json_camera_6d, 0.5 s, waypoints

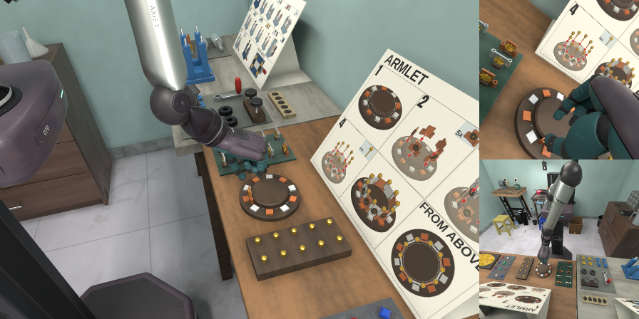R 23 29 684, 12 75 65, 98 -20 5, 10, tips 15 29 124, 15 65 126, 7 43 74, -10 40 66, -22 39 59. Base. Camera 525, -7 -76 -64
{"arm": {"position": [0.023, 0.029, 0.684], "rotation": [-0.163, -0.627, 0.761, 0.979, -0.197, 0.047], "gripper": 0.010, "thumb": [0.015, 0.029, 0.124], "index": [0.015, 0.065, 0.126], "middle": [0.007, 0.043, 0.074], "ring": [-0.010, 0.040, 0.066], "little": [-0.022, 0.039, 0.059]}, "base": [0.000, 0.000, 0.000]}

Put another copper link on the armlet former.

{"arm": {"position": [0.038, -0.037, 0.776], "rotation": [-0.236, -0.610, 0.757, 0.969, -0.201, 0.140], "gripper": 0.010, "thumb": [0.015, 0.029, 0.124], "index": [0.015, 0.066, 0.126], "middle": [0.006, 0.044, 0.073], "ring": [-0.010, 0.040, 0.065], "little": [-0.021, 0.039, 0.059]}, "base": [0.000, 0.000, 0.000]}
